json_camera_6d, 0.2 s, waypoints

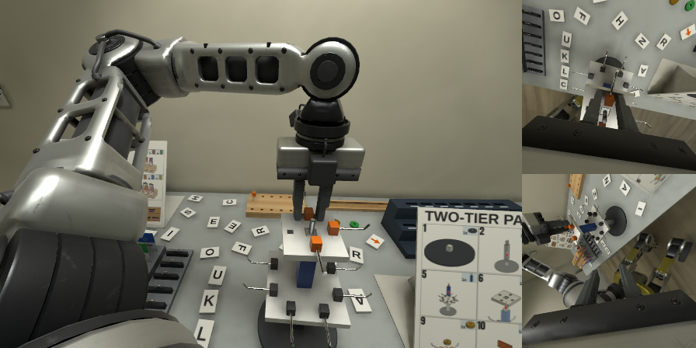R 268 122 74, -59 43 69, 59 81 0, 36. L 79 62 341, 0 88 48, 100 2 -4, 26. Base. Head 48 29. Camera 1274, 0 -87 -49
{"right": {"position": [0.268, 0.122, 0.074], "rotation": [0.554, -0.407, 0.726, 0.590, 0.807, 0.002], "gripper": 0.036}, "left": {"position": [0.079, 0.062, 0.341], "rotation": [0.042, -0.481, 0.876, 0.999, 0.021, -0.036], "gripper": 0.026}, "base": [0.000, 0.000, 0.000], "head": [0.839, 0.507]}

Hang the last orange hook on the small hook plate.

{"right": {"position": [0.268, 0.122, 0.074], "rotation": [0.555, -0.408, 0.725, 0.589, 0.808, 0.003], "gripper": 0.036}, "left": {"position": [0.079, 0.057, 0.338], "rotation": [0.042, -0.480, 0.876, 0.999, 0.021, -0.036], "gripper": 0.026}, "base": [0.000, 0.000, 0.000], "head": [0.839, 0.507]}
